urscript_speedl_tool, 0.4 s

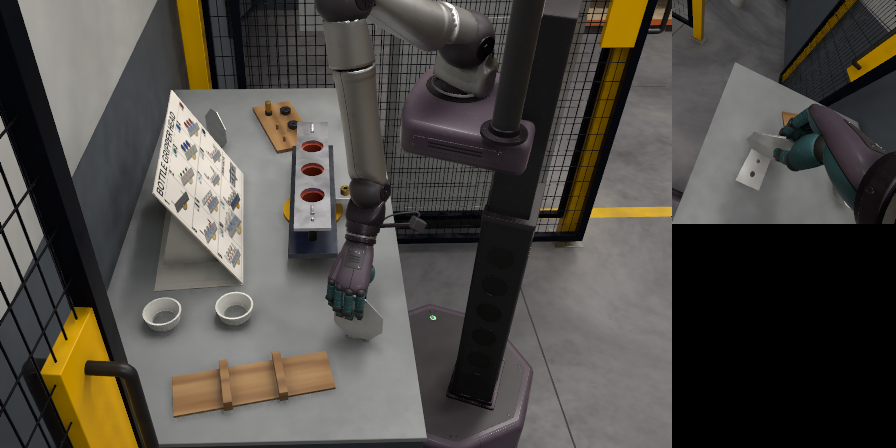R 46 948 893, 0 100 0, -30 0 -95, 7, tips 15 35 125, 21 57 126, 4 57 126, -12 62 121, -28 60 110. Base. Camera 1033, 0 63 77, 100 0 0

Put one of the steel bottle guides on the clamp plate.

speedl(in_tool([0.000, 0.000, 0.000, 0.00, 0.00, 0.00]), a=5)
rq_move(254)
set_thumb([0.000, 0.015, -0.004])
set_index([0.000, -0.009, -0.004])
set_middle([0.000, -0.005, -0.002])
set_ring([0.000, -0.030, 0.000])
set_little([0.000, -0.018, 0.000])
set_base([0.000, 0.000, 0.000])
